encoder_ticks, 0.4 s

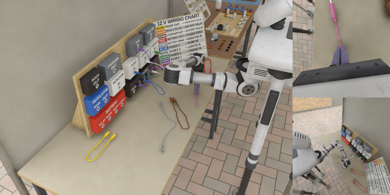R joints -23 96 102 123 84 90 -31, 538 -186 16, -10 25 -96, 92 38 0, 3. Torso joints 658. Base. Camera 145 1166 1051, 39 -69 -61, -88 -46 -4
1785,3137,3213,3447,3000,3071,1696,3,658,0,0,2048

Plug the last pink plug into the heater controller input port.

1785,3137,3213,3447,3000,3071,1696,24,658,0,0,2048
